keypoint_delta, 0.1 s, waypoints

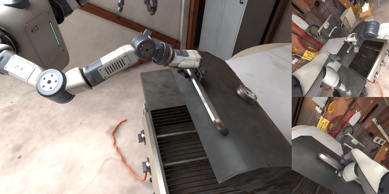R 136 434 532, 33 94 8, 93 -34 15, 2, tips 15 35 123, 20 53 125, 4 51 124, -13 55 121, -27 61 109. L -49 266 696, 0 100 0, -95 0 31, 96, tips 15 12 123, 21 -106 124, 4 -106 125, -13 -107 122, -28 -104 102. Camera 796, -4 70 71, 100 6 0

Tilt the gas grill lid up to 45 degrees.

R509487504504499498495502496t504531485i499484493m500496497r501498499l500499500 L499500501499500501499500501
